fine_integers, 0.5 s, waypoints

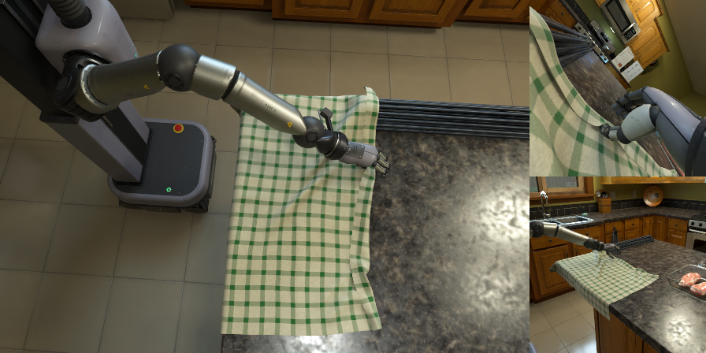R 755 -252 937, 46 -11 -88, 86 -20 47, 31, tips 13 18 104, 18 61 105, 3 61 105, -11 62 103. Camera 519 -581 1767, -2 32 -95, 100 7 0
75477,-25200,93706,21319,16939,4241,3097,1283,1770,10434,1776,6128,10512,316,6127,10542,-1069,6213,10254

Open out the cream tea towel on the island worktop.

74728,-24954,93504,21315,16936,4243,1479,1229,2657,10428,1776,5387,10515,318,5451,10543,-1068,5034,10256
